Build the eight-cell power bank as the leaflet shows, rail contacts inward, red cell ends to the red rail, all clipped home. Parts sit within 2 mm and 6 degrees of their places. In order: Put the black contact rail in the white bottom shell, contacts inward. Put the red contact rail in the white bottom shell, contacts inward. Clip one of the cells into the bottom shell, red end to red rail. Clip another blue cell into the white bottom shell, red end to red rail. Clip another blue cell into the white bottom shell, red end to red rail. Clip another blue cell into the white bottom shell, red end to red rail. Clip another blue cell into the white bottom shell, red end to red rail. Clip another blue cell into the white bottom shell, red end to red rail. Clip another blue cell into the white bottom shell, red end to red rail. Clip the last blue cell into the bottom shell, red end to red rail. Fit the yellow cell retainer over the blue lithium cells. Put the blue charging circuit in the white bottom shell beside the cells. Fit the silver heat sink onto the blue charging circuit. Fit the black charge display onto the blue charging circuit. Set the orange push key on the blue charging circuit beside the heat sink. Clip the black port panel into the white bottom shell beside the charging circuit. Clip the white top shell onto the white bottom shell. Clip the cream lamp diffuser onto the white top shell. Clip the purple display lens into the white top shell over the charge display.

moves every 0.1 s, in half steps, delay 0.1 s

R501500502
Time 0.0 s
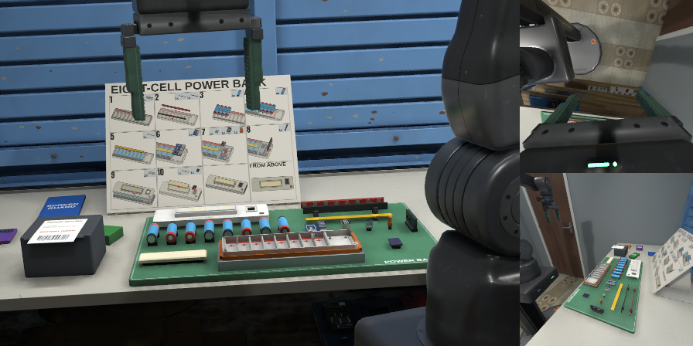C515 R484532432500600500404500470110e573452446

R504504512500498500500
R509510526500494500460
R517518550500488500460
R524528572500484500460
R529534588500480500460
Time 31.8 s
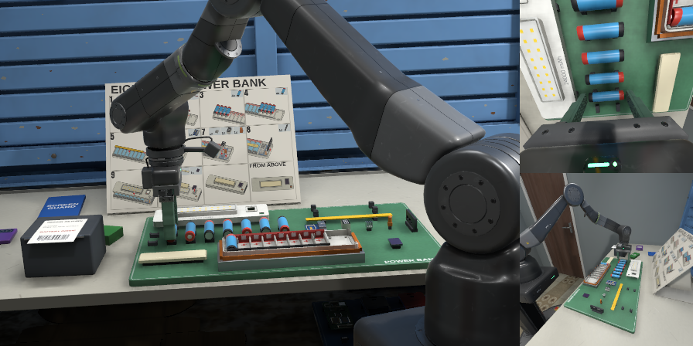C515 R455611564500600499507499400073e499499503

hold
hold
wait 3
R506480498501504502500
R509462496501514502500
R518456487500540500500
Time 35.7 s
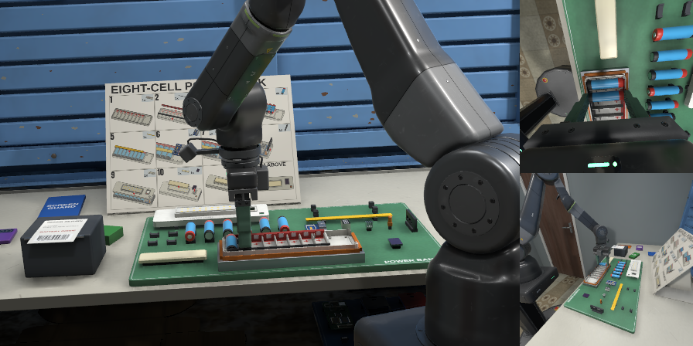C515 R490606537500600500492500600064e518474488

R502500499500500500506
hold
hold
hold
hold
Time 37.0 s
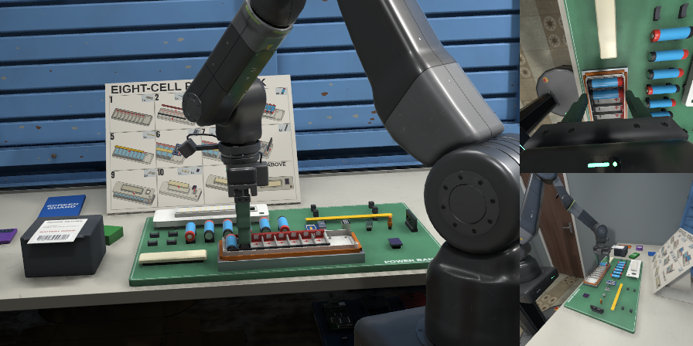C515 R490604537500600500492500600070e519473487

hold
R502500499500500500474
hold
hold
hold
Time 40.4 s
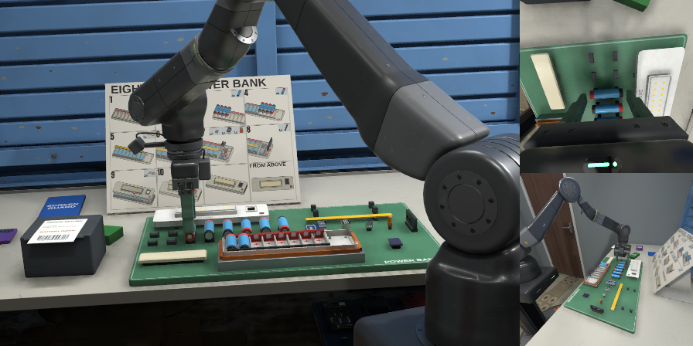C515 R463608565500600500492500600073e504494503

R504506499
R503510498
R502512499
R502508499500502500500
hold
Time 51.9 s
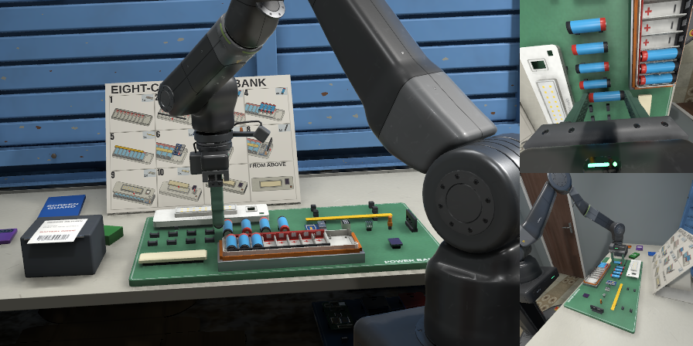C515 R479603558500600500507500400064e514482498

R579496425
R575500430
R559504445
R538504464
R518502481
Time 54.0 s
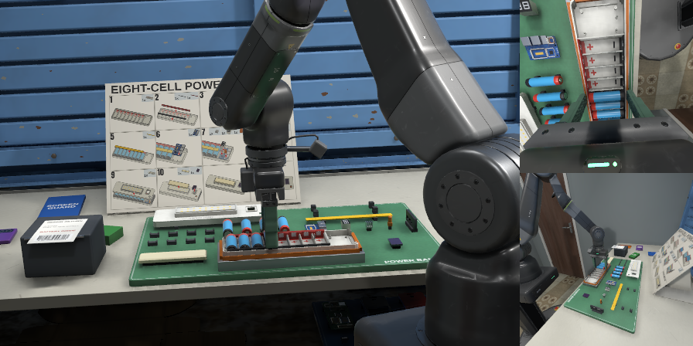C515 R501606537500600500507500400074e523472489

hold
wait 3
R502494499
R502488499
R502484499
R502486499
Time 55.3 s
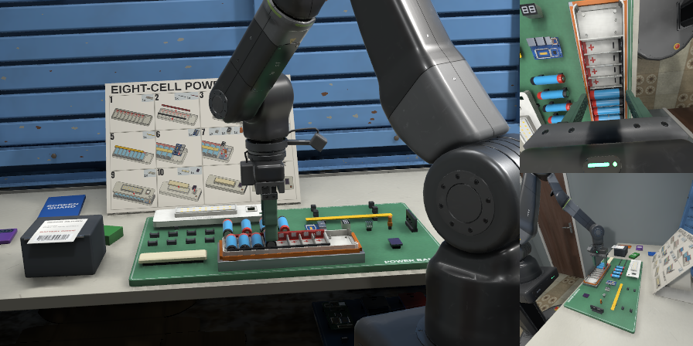C515 R501603537500600500507500400070e525470488

hold
hold
hold
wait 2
R502506499
R502512499
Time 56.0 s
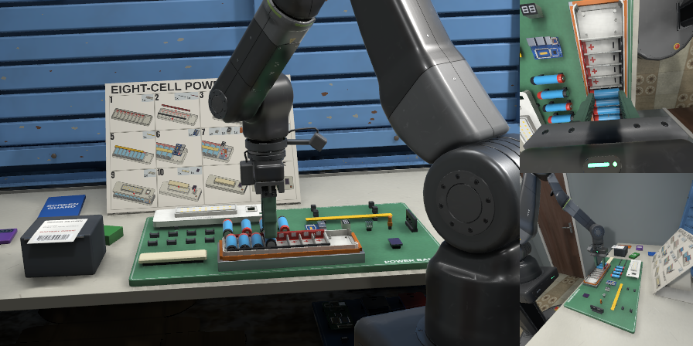C515 R501604537500600500507500400044e525470488

R502512499
R502512499
R502514499
R502512499
R502512499
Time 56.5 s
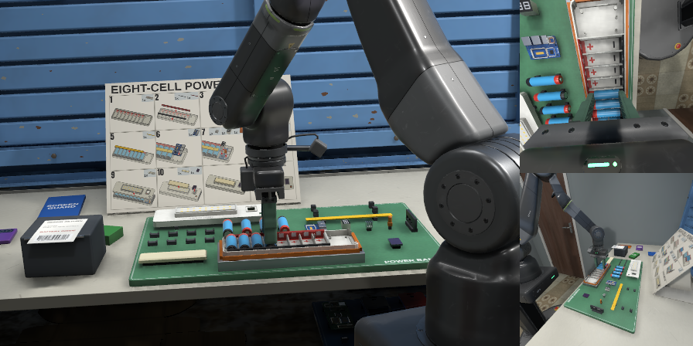C515 R501606537500600500507500400044e523472489

hold
hold
hold
R501494502
R496478508500500500529
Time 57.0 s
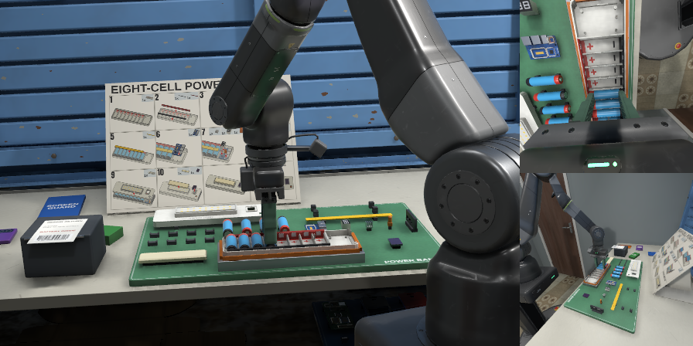C515 R501606537500600500507500400044e523472489

R477474535
R457480563
R443490581
R440498586
R442506582
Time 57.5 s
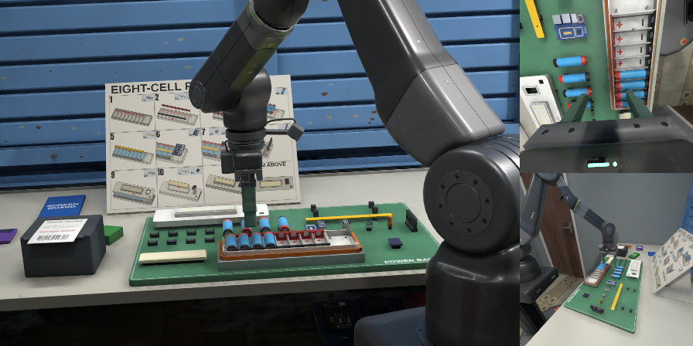C515 R490602553500600500507500400073e521475494

R450514573
R469526546
R489534516
R498522501
hold
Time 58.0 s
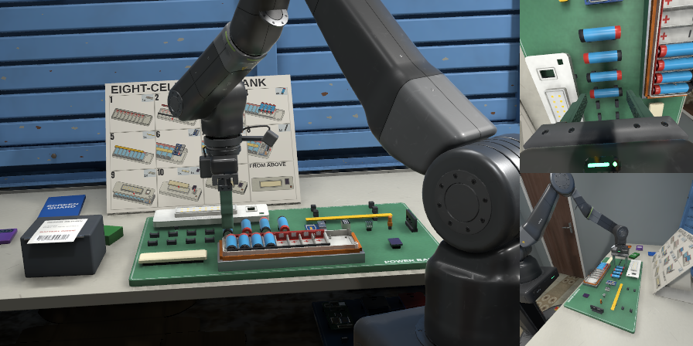C515 R481608566500600500507500400073e513488504

hold
R502504499
R503508500
R503512500
R503512498
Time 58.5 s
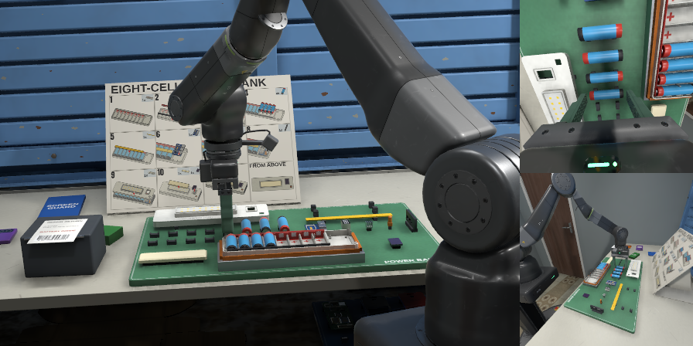C515 R481610566500600500507500400073e513488505

hold
R502500499
R502498499500500500478
hold
hold
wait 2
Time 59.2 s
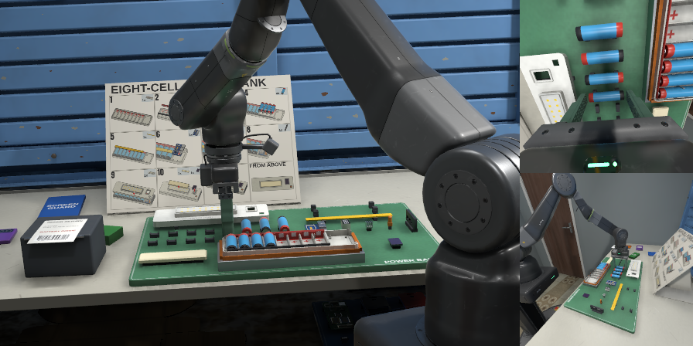C515 R481611566500600500507500400064e512489505

hold
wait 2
R505482496
R512464489
R530456467
R550460444
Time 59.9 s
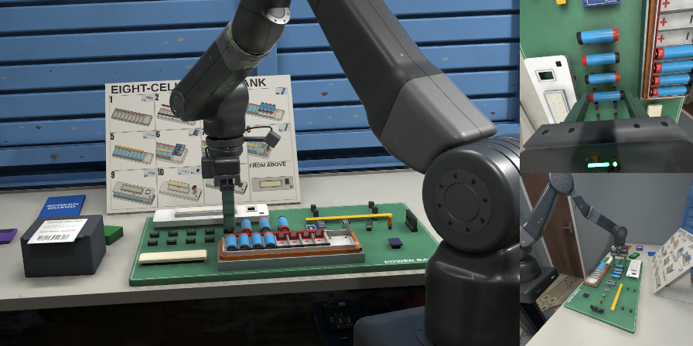C515 R483606564500600500507500400064e514487504

R565472430
R572486423
R570496424
R565500430
R552504446
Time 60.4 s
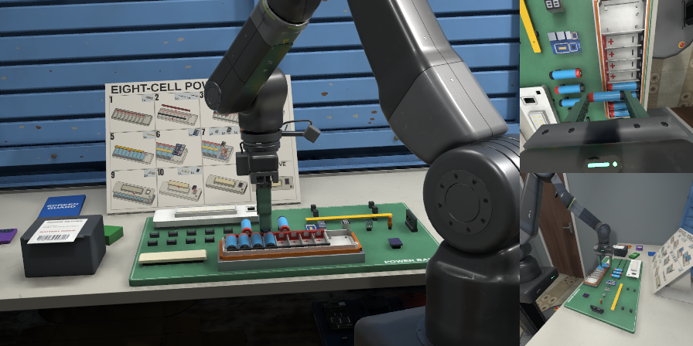C515 R500602545499600501507501400064e524472492

R534504462
R517502480
hold
hold
hold
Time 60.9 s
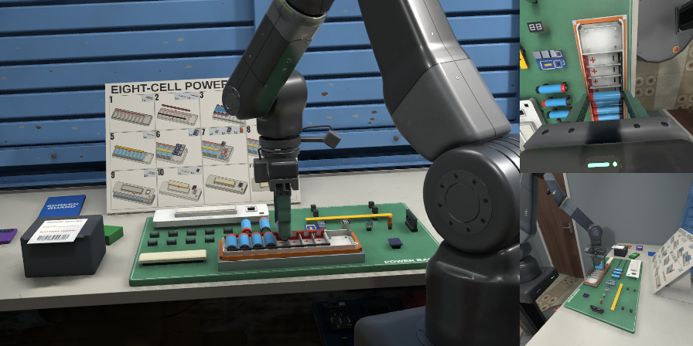C515 R506603538500600500507500400064e528469488

R502502499
R502504499
R500508500
R502512499
R502514499
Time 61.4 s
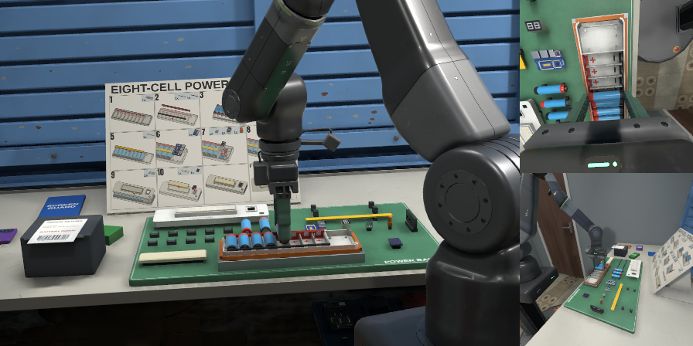C515 R506605538500600500507500400064e527470489

R502510499
R502504499
R502500499500500500510
R502500499500500500506
hold
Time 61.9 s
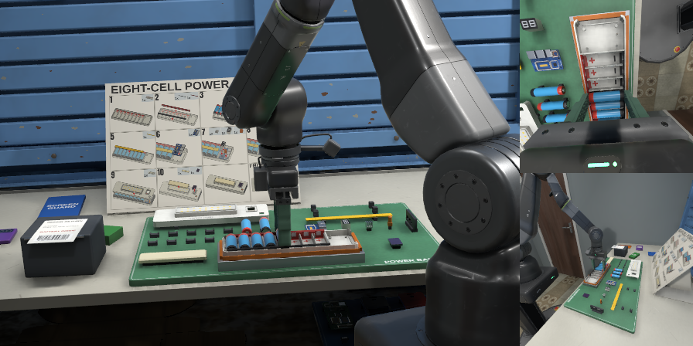C515 R506606538500600500507500400065e526471490

hold
hold
hold
R502492499
R502488499
R500486497
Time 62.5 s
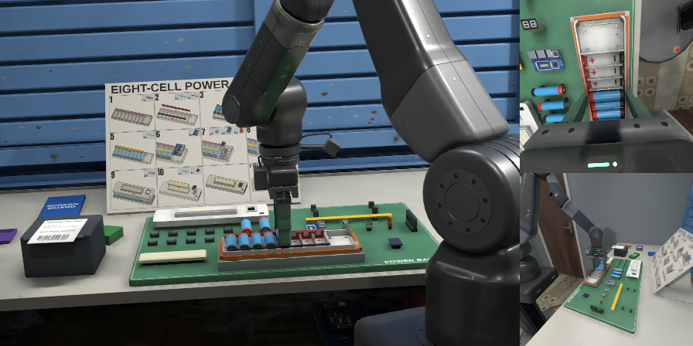C515 R506606538500600500507500400070e526471490

R500486497
hold
hold
R502498499500500500474
hold
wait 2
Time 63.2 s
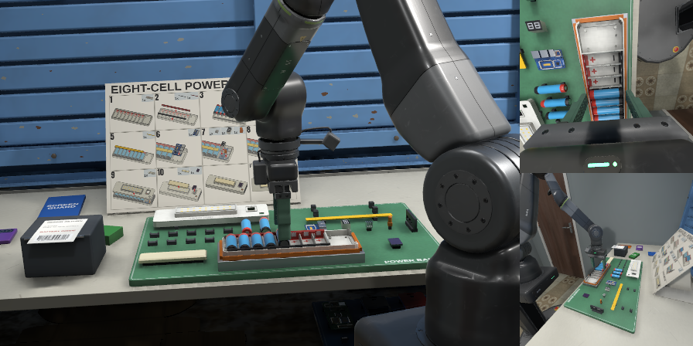C515 R506603538500600500507500400070e527469488

hold
hold
hold
hold
R502506499
R502512499
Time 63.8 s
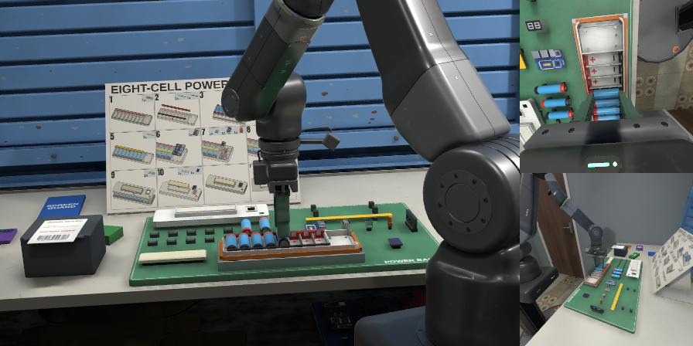C515 R506604538500600500507500400044e527469488

R502512499
R502512499
R502516499
R502514499
hold
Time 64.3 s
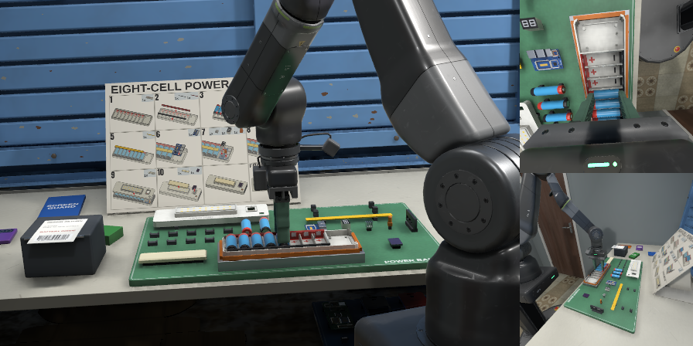C515 R506606538500600500507500400044e526471490

hold
hold
hold
R503494500
R499480508500500500529
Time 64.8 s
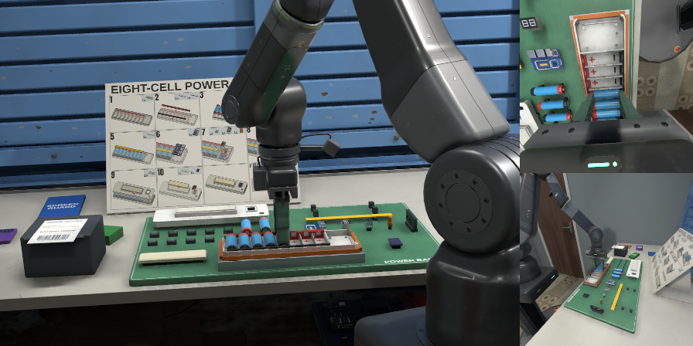C515 R506606538500600500507500400044e526471490

R481474535
R464480562
R452490582
R449498589
R451506585
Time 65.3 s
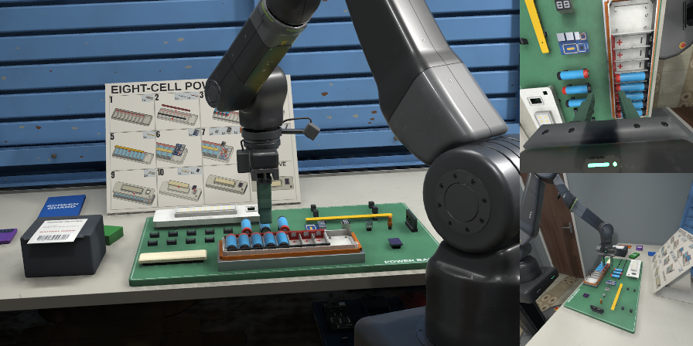C515 R497602553500600500507500400044e524474494

R458514574
R474526545
R490534517
R500522503
hold
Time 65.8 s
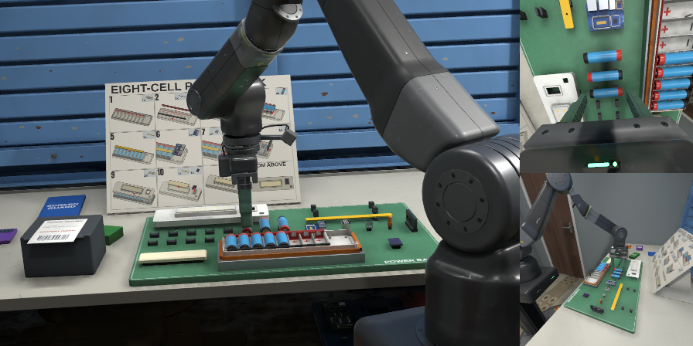C515 R490608567500600500507500400073e517486505

hold
hold
R502504499
R502510499
R502512499
R502510499
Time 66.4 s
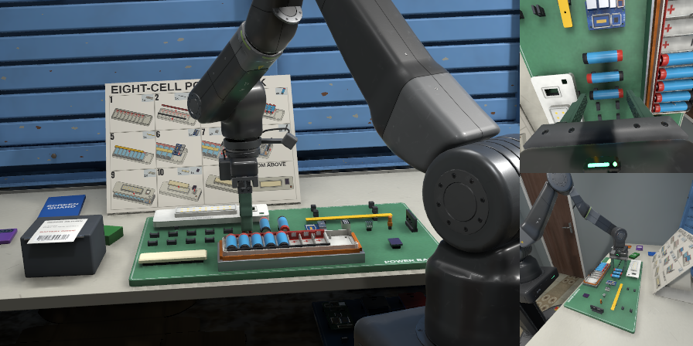C515 R490610567500600500507500400073e517486506

R502506499
hold
hold
R503498498500500500478
hold
R502498499
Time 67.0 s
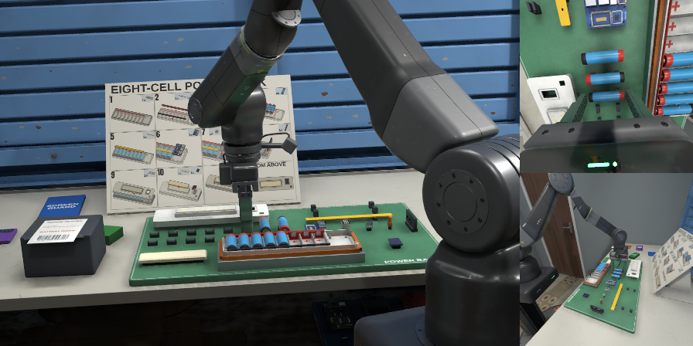C515 R490611567500600500507500400073e516487506

hold
hold
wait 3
R502482496500508500500
R507468492500520500500
R514464485500544500500
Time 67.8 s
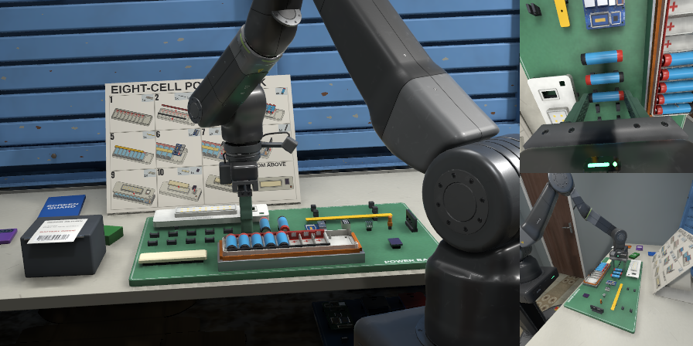C515 R490610567500600500505500400064e517486506

R519470478500566500500
R521476474500578500500
R523484470500584500500
R523488470500586500500
R522492473500586500500
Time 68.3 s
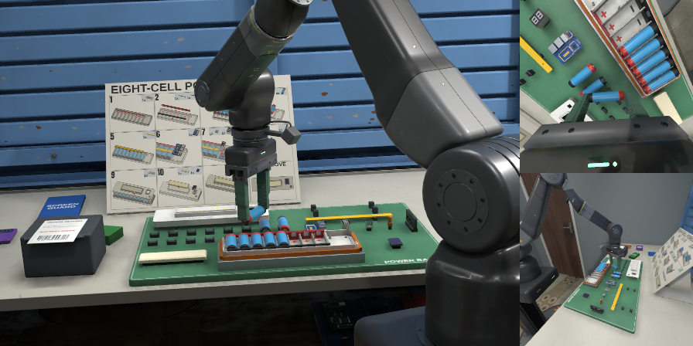C515 R494603561500600500445500416064e521479500

R522494473499586498500
R524496472500586500500
R523498470500586500500
R523498470500586500500
R522498473500586500500
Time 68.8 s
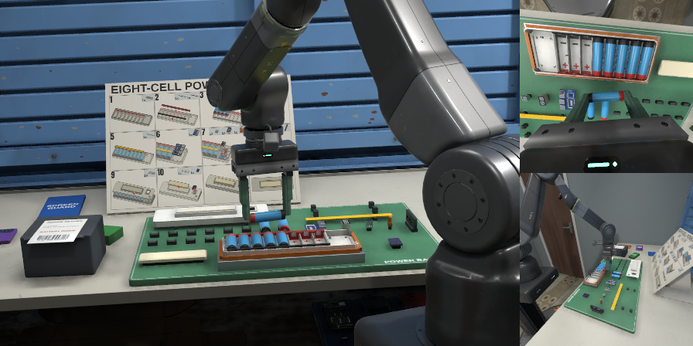C515 R500602553500600500401500484064e525475496

R522498473500586500500
R522498473500586500500
R523498470500586500500
R523500470500586500500
R522500473500586500500
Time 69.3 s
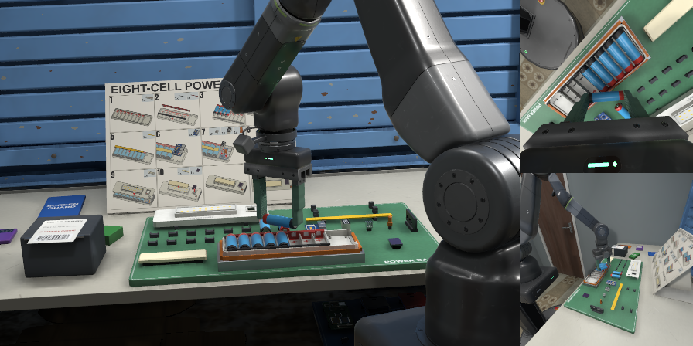C515 R506602546500600500422500562064e528471492

R522500473500584500500
R521500474500576500500
R515500481500558500500
R512502486500540500500
R507502492500522500500
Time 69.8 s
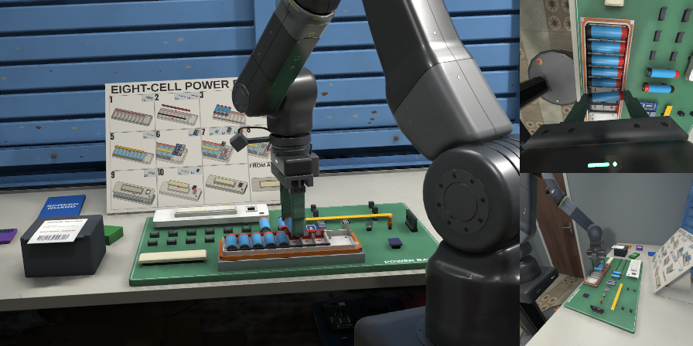C515 R511602539500600500483500599064e530468489

hold
hold
R499500498
R499504498
R502510499
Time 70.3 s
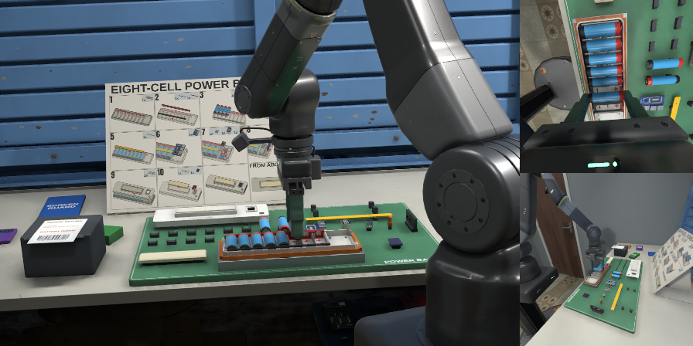C515 R512603538500600500493500600064e530468489

R502512499
R502512499
R502510499
R502506499
R502500499501500502510
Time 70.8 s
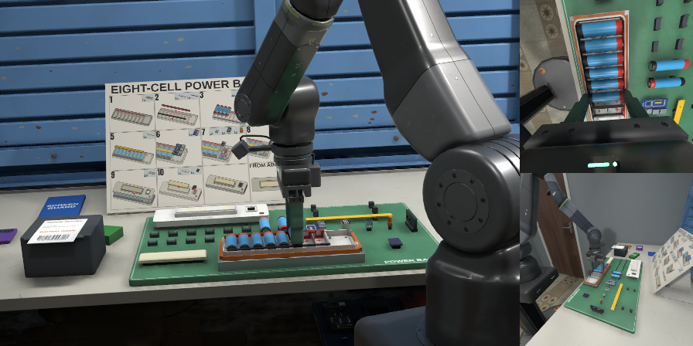C515 R512606538500600499493501600064e529470491

R502500499501500502506
hold
hold
hold
hold
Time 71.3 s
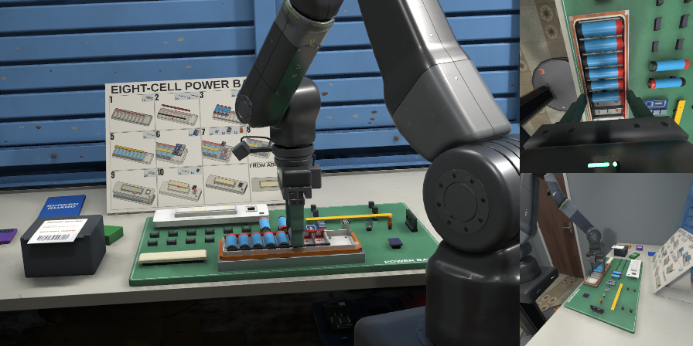C515 R512607538499600500493500600070e529470491

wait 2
R502492499
R502486499
R502486499
R502486499
hold
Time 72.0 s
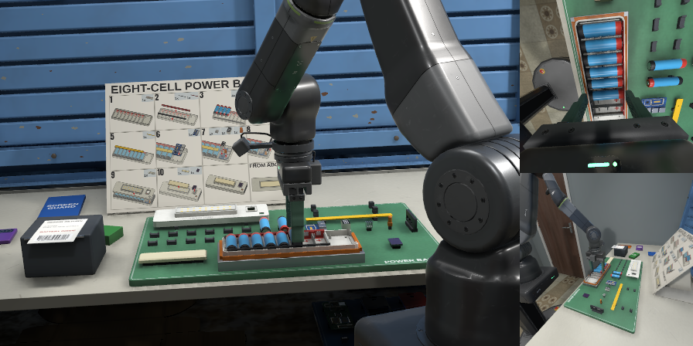C515 R512605538499600500493500600070e529469490

hold
R502500499500500500474
hold
hold
hold
hold
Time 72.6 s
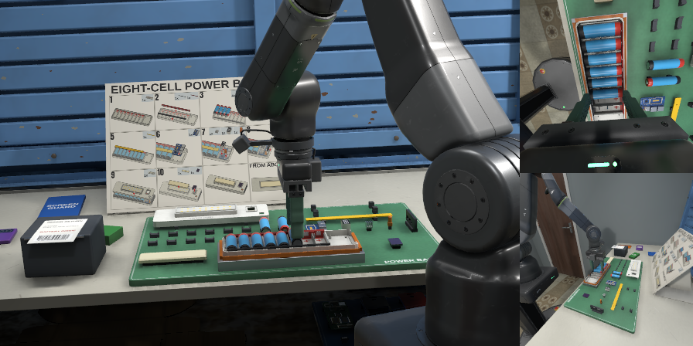C515 R512604538499600500493500600049e530469489

hold
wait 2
R502504499
R502510499
R502512499
R502512499
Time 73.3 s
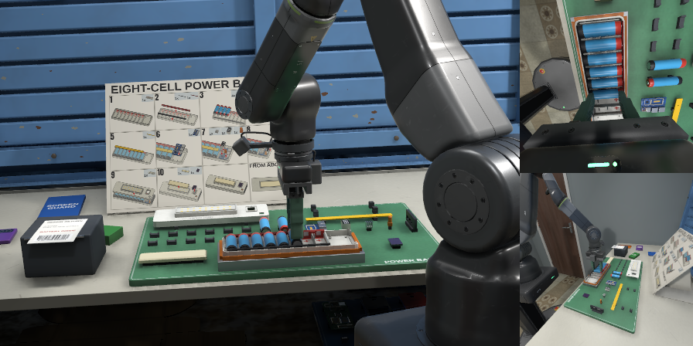C515 R512605538499600500493500600044e529469490

R500514497
R500514497
hold
hold
R500496500
R498480507499500498529
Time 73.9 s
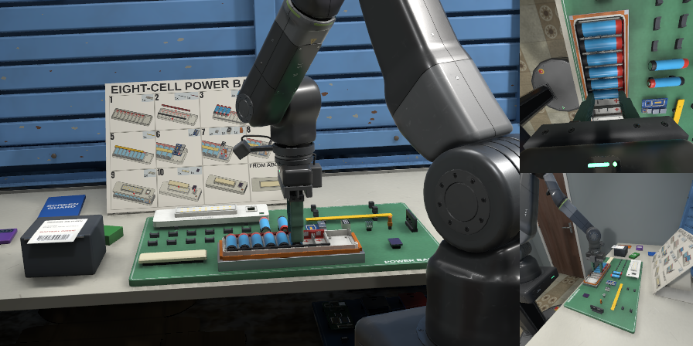C515 R512606538500600500493500600044e529470490

R484474535
R470478563
R462490582
R459498589
R460508586501500502500
